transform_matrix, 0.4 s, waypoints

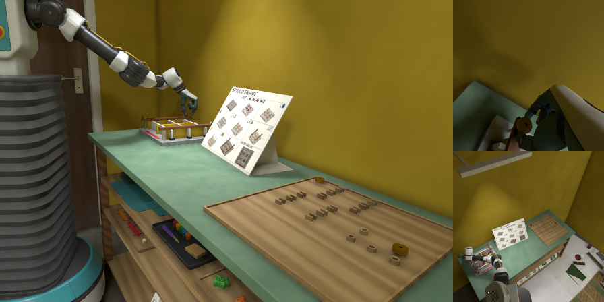R 385 -692 874, 0 0 -100, 36 -93 0, 13, tips 15 27 124, 15 67 125, 6 43 74, -10 40 66, -21 39 59. Base. Camera -1259 -631 1126, 95 -16 -27, -15 -99 5
matrix: 0.931 0.364 -0.001 0.385 0.364 -0.931 0.003 -0.692 0.001 -0.003 -1.000 0.874; gripper: 0.013; thumb: 0.015 0.027 0.124; index: 0.015 0.067 0.125; middle: 0.006 0.043 0.074; ring: -0.010 0.040 0.066; little: -0.021 0.039 0.059
base: 0.000 0.000 0.000

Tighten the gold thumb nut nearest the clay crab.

matrix: 0.931 0.364 0.000 0.385 0.364 -0.931 0.003 -0.692 0.001 -0.003 -1.000 0.874; gripper: 0.000; thumb: 0.019 0.063 0.109; index: 0.022 0.029 0.108; middle: 0.006 0.043 0.071; ring: -0.010 0.040 0.063; little: -0.021 0.039 0.057
